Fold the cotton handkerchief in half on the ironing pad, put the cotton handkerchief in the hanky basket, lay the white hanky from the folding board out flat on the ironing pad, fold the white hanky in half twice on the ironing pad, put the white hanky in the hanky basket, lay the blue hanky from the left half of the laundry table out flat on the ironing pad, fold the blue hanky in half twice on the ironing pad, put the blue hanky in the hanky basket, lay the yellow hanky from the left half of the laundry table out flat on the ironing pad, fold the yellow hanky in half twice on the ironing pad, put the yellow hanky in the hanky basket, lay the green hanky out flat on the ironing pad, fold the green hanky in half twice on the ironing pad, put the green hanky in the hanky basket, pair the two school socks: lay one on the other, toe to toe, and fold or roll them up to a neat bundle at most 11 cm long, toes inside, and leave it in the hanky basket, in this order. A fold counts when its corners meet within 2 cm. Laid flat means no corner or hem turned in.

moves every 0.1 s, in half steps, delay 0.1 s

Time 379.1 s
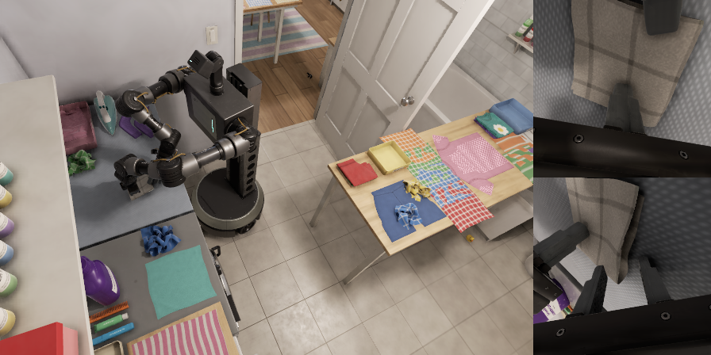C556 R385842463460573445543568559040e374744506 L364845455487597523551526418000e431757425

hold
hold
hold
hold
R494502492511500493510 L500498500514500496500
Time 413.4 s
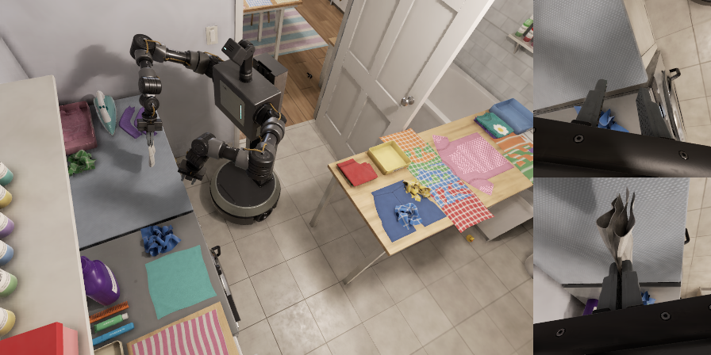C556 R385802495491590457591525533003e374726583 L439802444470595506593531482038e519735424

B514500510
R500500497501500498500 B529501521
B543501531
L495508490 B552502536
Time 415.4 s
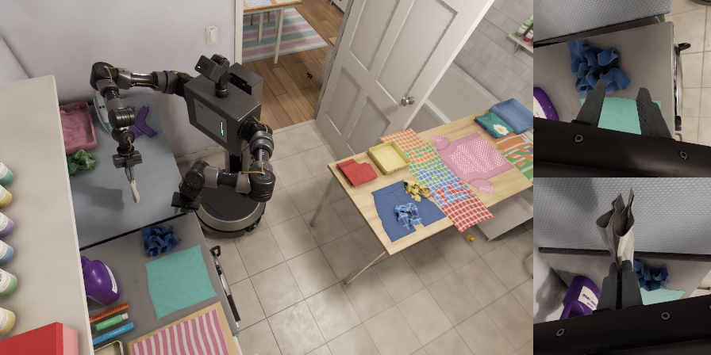C556 R374802442501590456583524551003e346726525 L438802402469595499595531502038e520735399

hold
hold
hold
hold
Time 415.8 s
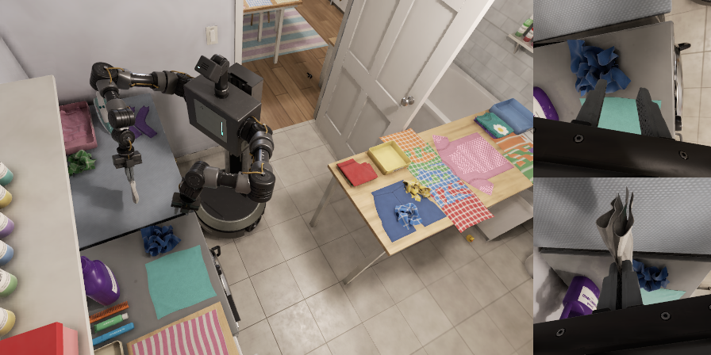C556 R374802441501590456583524551003e346726525 L438802402469595499595531502038e520735399

R481500515500504500500
R461500531500510500500
R437498549500518500500
R423498560500522500500
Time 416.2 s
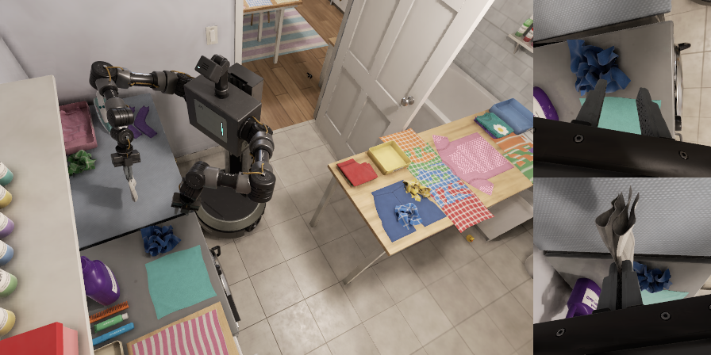C556 R371802444499590456584524548003e344727528 L438802402469595499595531502038e520735399

R416498565500522500500e469500570
R418498564501522502500
R421498562501522502500
R423498560501522502500
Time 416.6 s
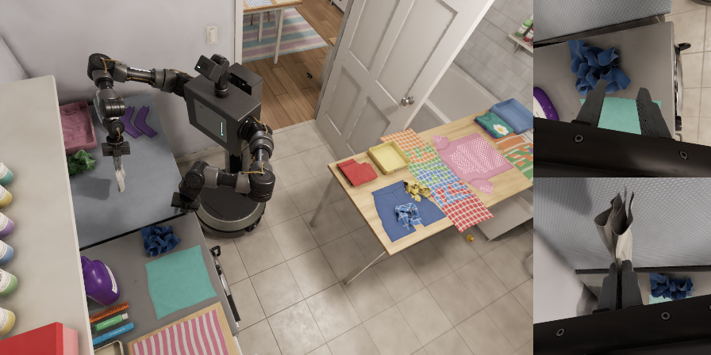C556 R355802457492590457591524535003e337727543 L437802402469595499595531502038e520735399

R420498563500522500500
R418498564500522500500e483508569
R418500564501522502500e488506565
R418498564501522502500e489508564
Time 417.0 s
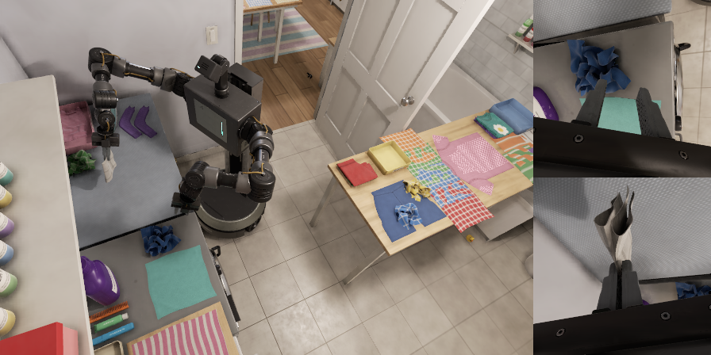C556 R336801472485590459595525519003e332730560 L437802402469595499595531502038e520735399

R419498566501522502500e490514561
R420498563500522500500e491514560
R418500564500524500500
R420498563501524502500
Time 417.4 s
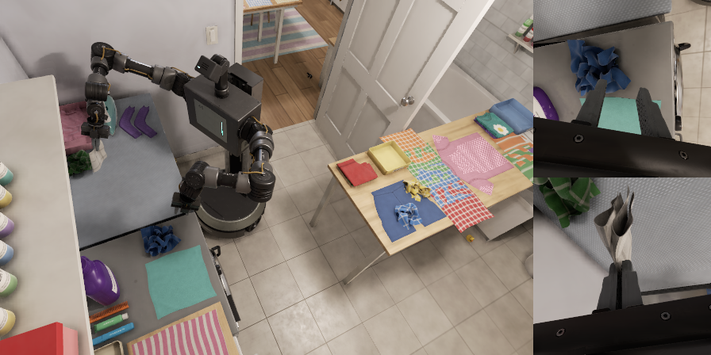C556 R322801483479590462597525506003e330732570 L438802402469595499595531502038e520735399

R421498564501522502500
R421498564501524502500
R421500567501526502500e500512543
R422500569501528502500e502508539
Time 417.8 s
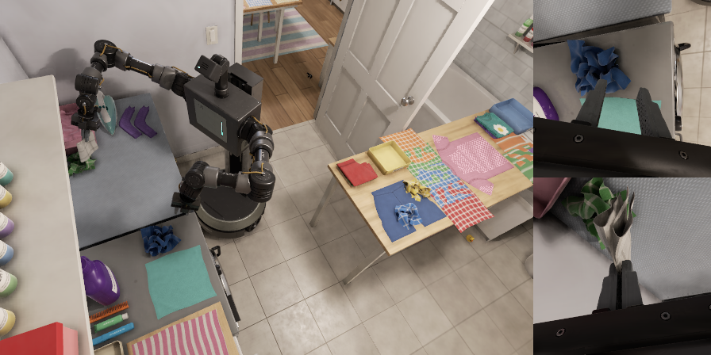C556 R305801497473590466596525490003e330736581 L438802402469595499595531502038e520735399

R426502568501532502500e502510532
R429502568501536502500e502512529
R436504568501538502500e501510524
R439506568501538502500e502508522
